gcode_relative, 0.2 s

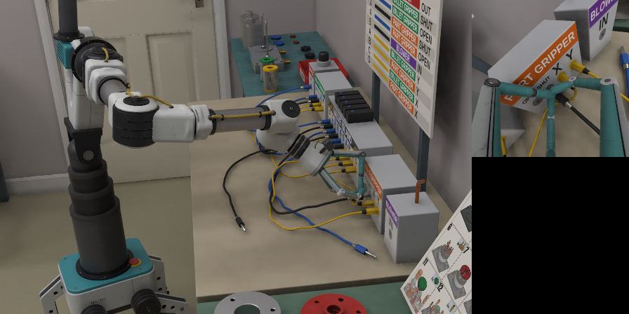R 566 -740 47, 62 -55 -56, -70 -6 -71, 1, tips 0 4 162, 8 1 163, -7 5 164. Base. Camera -253 -1905 877, 33 83 -45, 91 -40 -6

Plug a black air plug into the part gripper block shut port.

G91 G1 X3.8 Y-0.6 Z0.1 A0.0 B0.0 C0.0 S16.5
M100 (index) -1.1 0.0 -1.0
M100 (middle) 1.0 -1.6 -0.2
